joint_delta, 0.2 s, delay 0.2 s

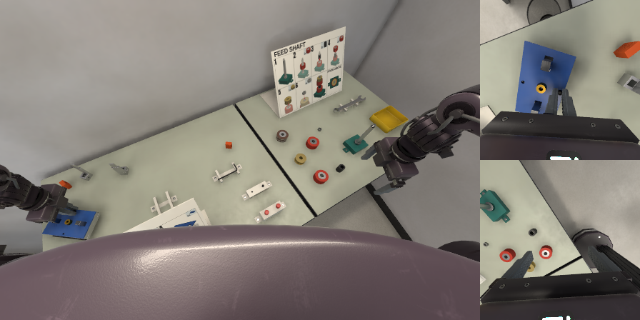R joints 121 89 -132 113 -79 -4 -156, 360 -421 193, 0 0 -100, -100 0 0, 110. L joints 6 91 -49 81 -48 7 -2, 289 602 54, -1 0 -100, 100 9 -1, 8. Torso joints 852. Base. Camera 119 0 725, 48 -1 -88, -1 -100 0

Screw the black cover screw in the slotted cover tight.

R500500500500500500500500 L488504507504508502024492 B500500500
